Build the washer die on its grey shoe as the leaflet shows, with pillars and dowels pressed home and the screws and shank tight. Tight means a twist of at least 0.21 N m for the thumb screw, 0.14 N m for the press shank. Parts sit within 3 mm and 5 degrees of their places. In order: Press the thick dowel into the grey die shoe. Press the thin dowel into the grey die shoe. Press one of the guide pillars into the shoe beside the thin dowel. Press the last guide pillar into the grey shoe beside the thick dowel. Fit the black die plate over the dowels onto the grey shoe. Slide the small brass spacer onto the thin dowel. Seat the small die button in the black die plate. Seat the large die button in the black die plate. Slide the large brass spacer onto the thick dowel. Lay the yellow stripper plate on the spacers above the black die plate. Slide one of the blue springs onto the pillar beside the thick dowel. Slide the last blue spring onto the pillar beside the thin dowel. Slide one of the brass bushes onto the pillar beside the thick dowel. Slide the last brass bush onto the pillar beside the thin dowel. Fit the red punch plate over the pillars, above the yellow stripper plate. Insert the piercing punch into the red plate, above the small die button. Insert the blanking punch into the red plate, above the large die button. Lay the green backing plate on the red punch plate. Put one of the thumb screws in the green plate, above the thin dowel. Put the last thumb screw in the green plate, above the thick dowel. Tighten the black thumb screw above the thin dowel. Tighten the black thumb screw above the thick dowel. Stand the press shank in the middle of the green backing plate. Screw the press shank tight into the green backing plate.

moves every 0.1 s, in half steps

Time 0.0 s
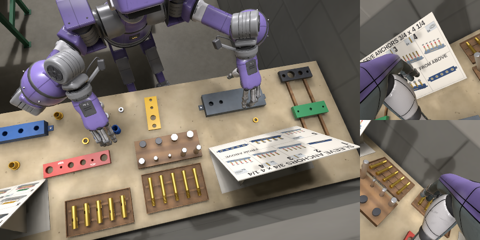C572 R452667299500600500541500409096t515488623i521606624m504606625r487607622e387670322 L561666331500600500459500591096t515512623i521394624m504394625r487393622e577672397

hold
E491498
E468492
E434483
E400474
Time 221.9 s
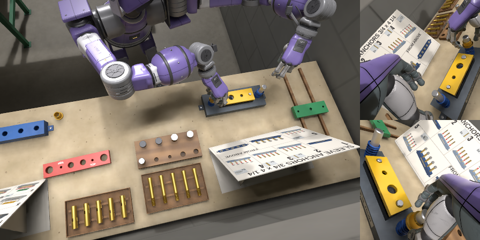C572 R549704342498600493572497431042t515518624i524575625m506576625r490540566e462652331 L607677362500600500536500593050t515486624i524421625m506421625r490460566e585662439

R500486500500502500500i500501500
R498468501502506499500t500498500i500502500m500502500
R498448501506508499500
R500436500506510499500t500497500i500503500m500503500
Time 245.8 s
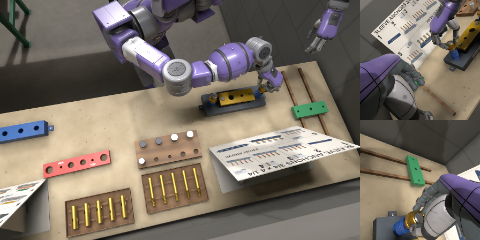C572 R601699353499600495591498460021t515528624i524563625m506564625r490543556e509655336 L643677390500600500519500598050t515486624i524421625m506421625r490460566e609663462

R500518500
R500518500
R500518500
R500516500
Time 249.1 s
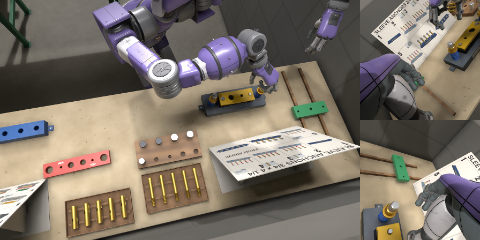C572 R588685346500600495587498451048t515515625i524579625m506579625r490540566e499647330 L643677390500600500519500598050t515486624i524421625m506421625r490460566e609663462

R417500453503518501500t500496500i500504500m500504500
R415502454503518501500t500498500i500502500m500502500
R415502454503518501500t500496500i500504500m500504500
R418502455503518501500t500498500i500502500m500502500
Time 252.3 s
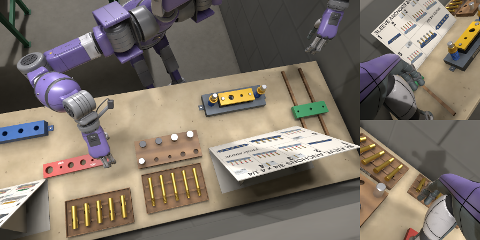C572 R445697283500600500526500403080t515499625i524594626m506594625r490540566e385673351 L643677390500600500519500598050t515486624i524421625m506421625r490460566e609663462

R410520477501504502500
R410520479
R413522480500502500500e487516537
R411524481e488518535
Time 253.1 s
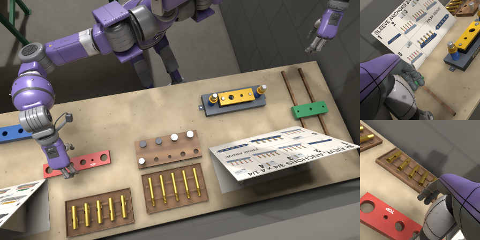C572 R411707275500600500524500403080t515499625i524594626m506594625r490540566e379678365 L643677390500600499519501598050t515486624i524421625m506421625r490460566e608662463

R474542493
R486550497
R493546498
R496534500
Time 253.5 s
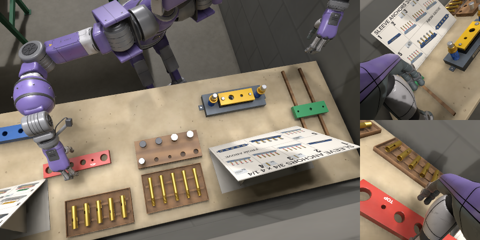C572 R409716275500600500524500403080t515499625i524594626m506594625r490540566e379679367 L643677390500600500519500598050t515486624i524421625m506421625r490460566e608662463

R498518501
hold
hold
R502508499t500501500i500499500m500499500
R502518499t500504500m500498500r500500499e501510502
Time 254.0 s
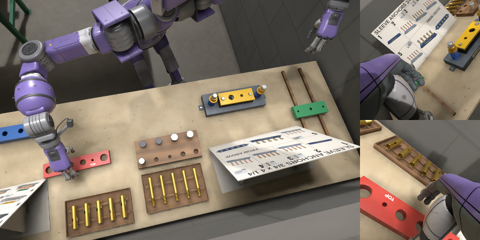C572 R408717275500600500524500403080t515499625i524594626m506594625r490540566e378679368 L643677390500600500519500598050t515486624i524421625m506421625r490460566e608662463

R503524501t500501500r500499500
R503524501t500501500i500499500r500499500
R503524501t500506500i500496500m500496500r500500499
R503520501t500499500i500501500m501500500r500501500
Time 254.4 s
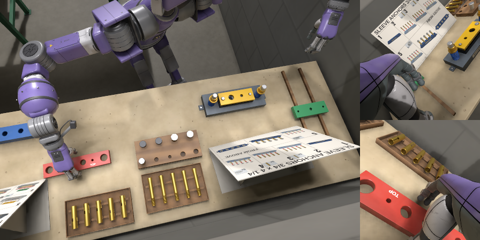C572 R409723275499600500524500403074t515503625i524592626m506591625r490540566e378680368 L643677390500600500519500598050t515486624i524421625m506421625r490460566e608662463

R501512502t500504500i500498500m500497500r500501500
Rt500499500i500499500m500499500r500500501
Rm500499500
Rm500501500
Rt500501500i500498500m500497500
Rt500503500i500496500m500495500
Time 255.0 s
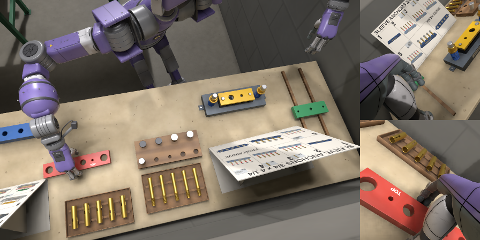C572 R409724275500600500524500403071t515504625i524590626m506590625r490540566e378680369 L643677390500600500519500598050t515486624i524421625m506421625r490460566e608662463

Ri500496500m500495500
Rt500503500i500496500m500495500
Rt500503500i500496500m500495500
Rt500503500i500496500m500495500
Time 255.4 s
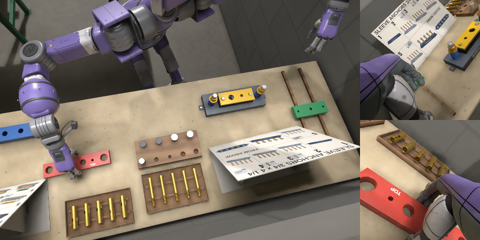C572 R409724275500600500524500403061t515508625i524585626m506583625r490540566e378680369 L643677390500600500519500598050t515486624i524421625m506421625r490460566e608662463

Rt500503500i500496500m500500499
Rt500503500i500495500m500501500
R500500500t500504500i500500499
Rt500504500i500501500
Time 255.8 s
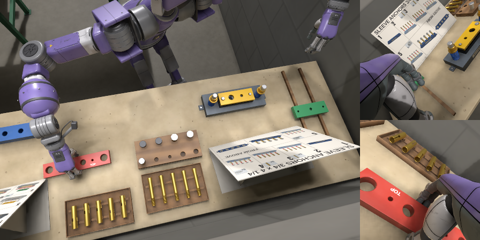C572 R409724275500600500524500403056t515512625i524583625m506583625r490540566e378680369 L643677390500600500519500598050t515486624i524421625m506421625r490460566e608662463

Rt500504500
Rt500504500
Rt500500499m500499500
Rt501513498i499493499m500493498r500500499
Rt502526495i499486499m500487497r500500497
Rt503535491i499482498m499483496
Rr500500497
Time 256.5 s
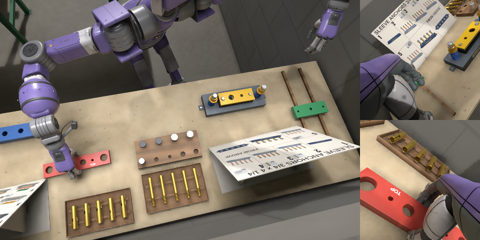C572 R409724275500600500524500403050t515516624i524581626m506581625r490540563e378680369 L643677390500600500519500598050t515486624i524421625m506421625r490460566e608662463

Rt503536490i498481497m499482496r500500497
R500490500r500500497
R500482500r500500497
R502476499t502535489i499480496m500481495r500501497
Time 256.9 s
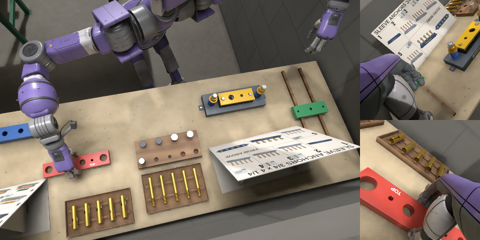C572 R409723275499600500524501403044t516519624i523579625m506579625r490540559e378680369 L643677390500600500519500598050t515486624i524421625m506421625r490460566e608662463

R502472499
R502468499
R500470500r500501498
R500480500
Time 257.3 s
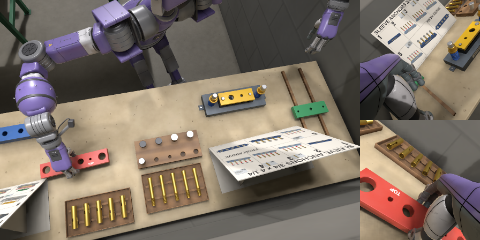C572 R409718275500600500524500403044t515519624i524578625m506578625r490542557e378679368 L643677390500600500519500598050t515486624i524421625m506421625r490460566e608662463

hold
Rt503536488r500501499
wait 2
R502502499e500506500
R502512499e500506500
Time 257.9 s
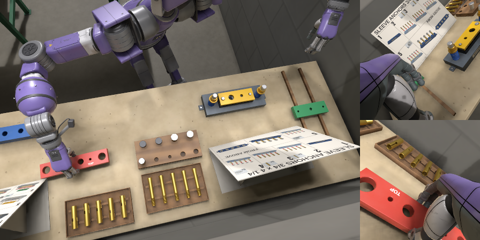C572 R409718275500600500524500403044t515519624i524578625m506578625r490543556e378679368 L643677390500600500519500598050t515486624i524421625m506421625r490460566e608662463

R500516500e501508502
R501516502
R501516502
R499518503
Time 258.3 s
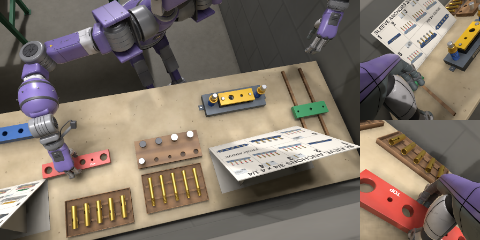C572 R409723275499600500524500403044t515519624i524578625m506578625r490543556e378680368 L643677390500600500519500598050t515486624i524421625m506421625r490460566e608662463

R498508501
hold
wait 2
R503500501t501519496i499491499m500491498
Rt501500500i500499500m500499500
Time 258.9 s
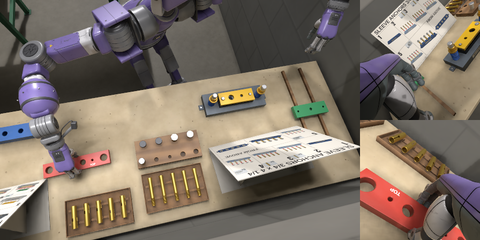C572 R409724275499600500524500403044t515519624i524578625m506578625r490543556e378680369 L643677390500600500519500598050t515486624i524421625m506421625r490460566e608662463

Rt500499500i500501500m500501500
Rt500496500i501503500m499503500r500499502
Rt499494500i500505500m500505500r500499503
Rt500491500i500509500m500508500r500499505
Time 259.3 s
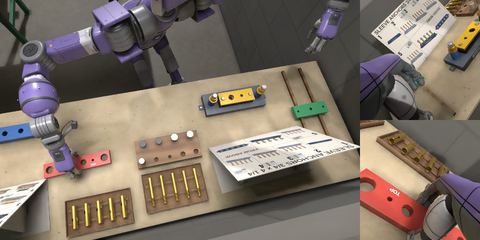C572 R409724275500600500524500403050t515515625i523580626m506581625r490542557e378680369 L643677390500600500519500598050t515486624i524421625m506421625r490460566e608662463

Rt500494500i500509500m500505500r500499505
Rt500498500i501504500m500501500r500499505
Rt500496500i500503500m500502500r500499505
Ri500500499
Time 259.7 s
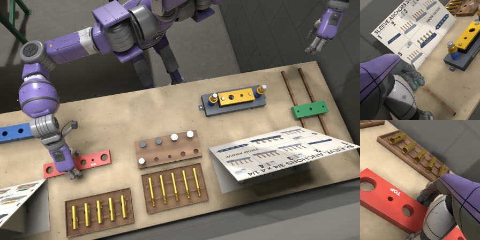C572 R409724275500600500524500403065t515508625i524589626m506587625r490541564e378680369 L643677390500600500519500598050t515486624i524421625m506421625r490460566e608662463

Ri500499500
R498504501
R497508499
R497510499
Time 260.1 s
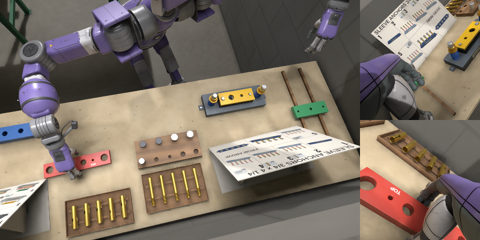C572 R409724275500600500524500403068t515505625i524589626m506589625r490540566e378680369 L643677390500600500519500598050t515486624i524421625m506421625r490460566e608662463

R500506500
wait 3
R500504500t500501500m500499500
R499506498t500508500i500497500m500496500r500500499
Rt501518499i499492500m500491499r500500497
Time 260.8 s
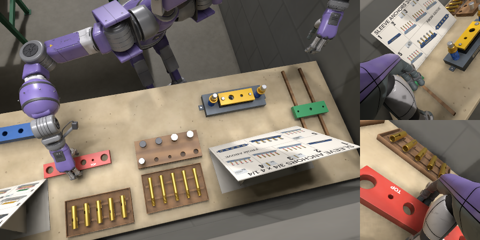C572 R409725275500600500524500403067t515506625i524588626m506588625r490540566e378680369 L643677390500600500519500598050t515486624i524421625m506421625r490460566e608662463

Rt501528496i499487499m500486498
R500506500t501523497i499488499r500500497
Rt501514498m500491499r500500497
Rt500502500i500495500m500496501
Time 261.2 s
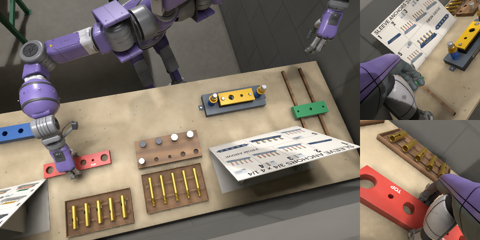C572 R409725275500600500524500403046t515519624i523580625m506580624r490540561e378680369 L643677390500600500519500598050t515486624i524421625m506421625r490460566e608662463

Rt500495501i501499500m500499501r500500497
Rt500503500i500496500m500496500r500501499
Rt501516497i500491499m500491498
Rt502528493i499485498m500486497r500501499
Rt502531491i499485497m499485496r500501498
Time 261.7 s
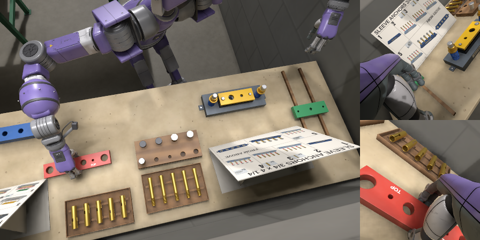C572 R409725275500600500524500403044t515519624i524578625m506579625r490542558e378680369 L643677390500600500519500598050t515486624i524421625m506421625r490460566e608662463

Rt503531491i499483497m499483496
Rt503531491m499482495r500501498
Ri499483497
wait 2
R500498500
R500490500
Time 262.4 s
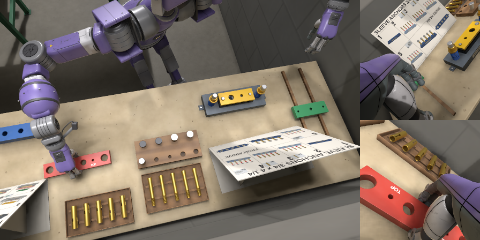C572 R409725275499600500524500403043t515519624i524578625m506578625r490543556e378680369 L643677390500600500519500598050t515486624i524421625m506421625r490460566e608662463

R500482500
R500476500t503533490i498482497m500481495
R501472502
R501470502
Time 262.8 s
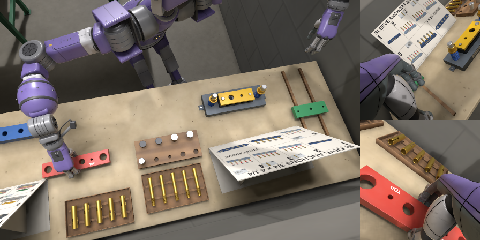C572 R409722275500600500524500403043t515519624i523577625m507578626r490543556e378679369 L643677390500600500519500598050t515486624i524421625m506421625r490460566e608662463

R500472500
R499478498e501504497
R501486497
R502492499
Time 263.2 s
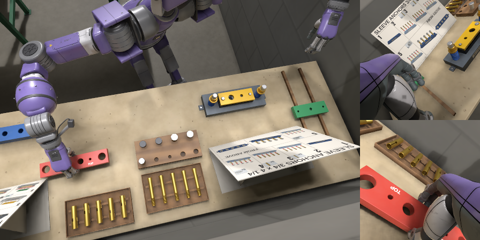C572 R409718275500600500524500403043t515519624i523577625m507577626r490543556e378679368 L643677390500600500519500598050t515486624i524421625m506421625r490460566e608662463

hold
hold
R504484500
R513470501
R525450503
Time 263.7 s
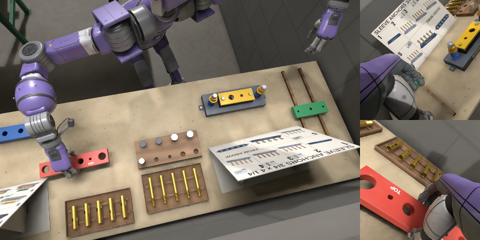C572 R410716275500600500524500403043t515519624i523577625m507577626r490543556e379679367 L643677390500600500519500598050t515486624i524421625m506421625r490460566e608662463

R534438506
R549436509e507498478
R565446511
R580458514500498500500
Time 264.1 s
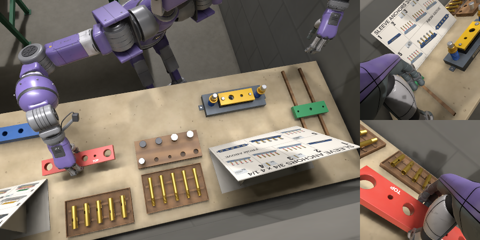C572 R419704276500600500524500403043t515519624i523577625m507577626r490543556e380678363 L643677390500600500519500598050t515486624i524421625m506421625r490460566e608662463

R591468518
R593472519500498500500
R590472521500498500500e516488459
R590472523500496500500e522490453
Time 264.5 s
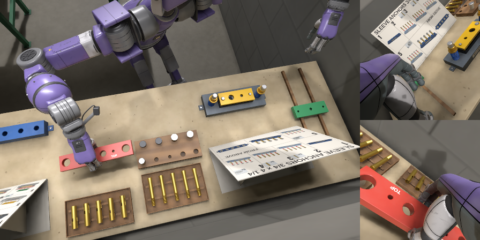C572 R438699280499600500525500403043t515519624i523577625m507577626r490543556e382674356 L643677390500600500519500598050t515486624i524421625m506421625r490460566e608662463

R592472522
R591474525500498500500
R590478527500498500500
R593478528500496500500
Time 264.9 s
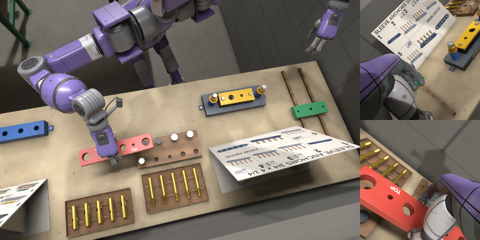C572 R455695284499600500527500404043t515519624i523577625m507577626r490543556e388670345 L643677390500600500519500598050t515486624i524421625m506421625r490460566e608662462

R593478528
R594480532502498499500
R595482536501498497500
R593484535
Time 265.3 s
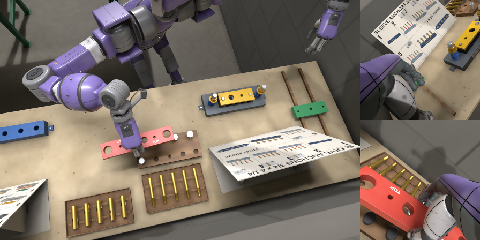C572 R476691292499600500529500404043t515519624i523577625m507577626r490543556e399665333 L643677390500600500519500598050t515486624i524421625m506421625r490460566e608662462

R588486534500498500500e566466449
R588486532
R588484532500498500500
R590486533
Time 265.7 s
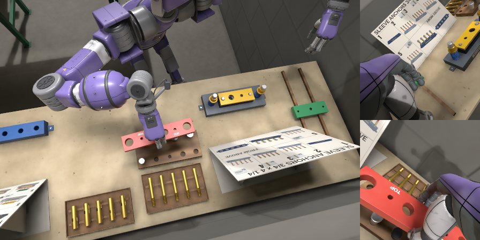C572 R495689298499600500530500404043t515519624i523577625m507577626r490543556e414659322 L643677390500600500519500598050t515486624i524421625m506421625r490460566e608662462

R589486536
R590488538
R589490542e593468474
R584490545e592466483
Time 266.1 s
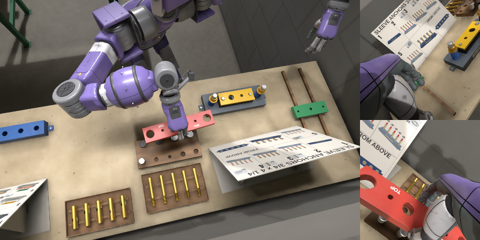C572 R513687306499600500530501405043t515519624i523577625m507577626r490543556e433653315 L644677390500600500519500598050t515486624i524421625m506421625r490460566e608662462

R583486549497500499500e597468490
R582490552497502499500e601474495
R580496550e599478500
R577496549500504500500e597478507
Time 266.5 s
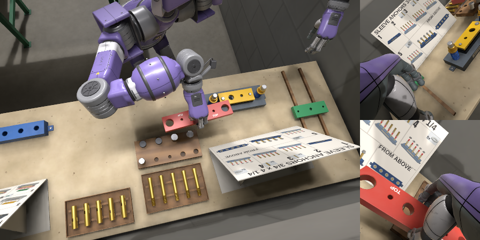C572 R530686316499600499529500404043t516519624i523577625m507577626r490543556e453647314 L644677390500600500519500598050t515486624i524421625m506421625r490460566e608662462

R577498554500504500500e595468519
R577498556498504501500e594460528
R579494555497504499500e595464534
R583494553499504498500e596478536
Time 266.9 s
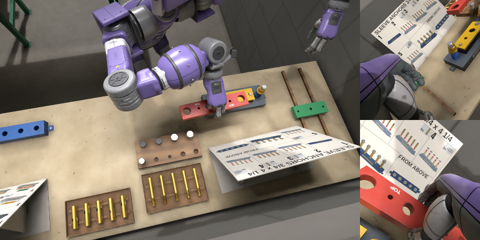C572 R546686327499600498526499403043t516519624i523577625m507577626r490543556e473641319 L644677390500600499519501598050t515486624i524421625m506421625r490460566e608662463

R580498552500504500500e592492539
R581498554500504500500e593494545
R582498556498504501500e591496552
R576496552497504499500e580496552
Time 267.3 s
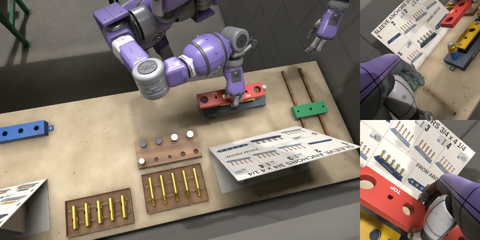C572 R561686337498600499523499403043t516519624i523577625m507577626r490543556e492640328 L644677390500600500519500598050t515486624i524421625m506421625r490460566e608662462

R568496549e570500552
R545500534499502498500e547502538
R528510521e530506523
R513514510
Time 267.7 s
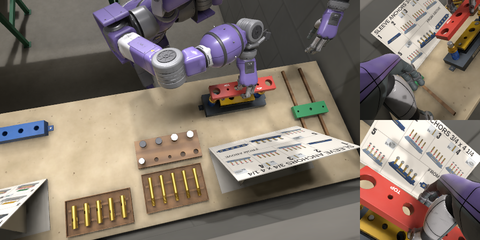C572 R574687346498600498521498402043t516519624i523577625m507577626r490543556e503640336 L644677390500600500519500598050t515486624i524421625m506421625r490460566e608662462

R504520505
R501524502
R498522501
R498512501
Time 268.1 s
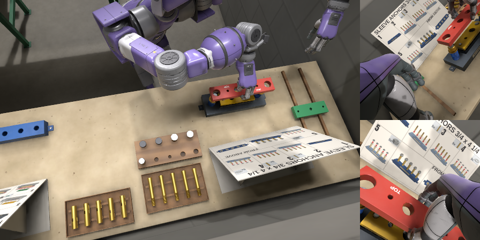C572 R575692346498600498521498402043t516519624i523577625m507577626r490543556e504643335 L644677390500600500519500598050t515486624i524421625m506421625r490460566e608662462

hold
hold
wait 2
R501500502
R501504502501500502500
